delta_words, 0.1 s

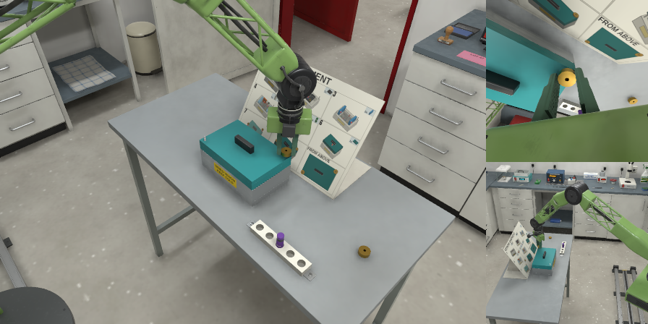R 114 706 788, 0 100 0, 99 0 -10, 28. Base. Camera 818, -1 68 73, 100 1 0

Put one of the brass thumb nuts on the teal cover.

R down 2 cw 21 close 28 B500500500
